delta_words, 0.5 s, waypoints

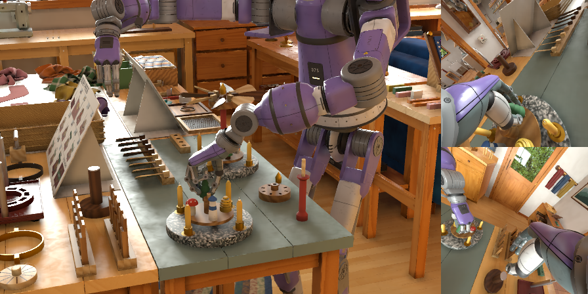R -281 373 1570, 0 100 -1, 5 -1 -100, 27, tips 15 26 125, 23 68 125, 6 68 125, -10 40 66. L -49 610 1464, -2 100 -1, 98 2 -21, 17, tips 15 -30 124, 24 -61 125, 6 -62 125, -10 -42 56. Base. Camera 701, -1 32 95, 100 2 0

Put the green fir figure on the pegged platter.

R right 0 open 1t500500500i500501500m500500500r500500499 L down 5 away 1 tipnear 1 tipleft 2 close 15t502489497i499506498m500506498r500501501
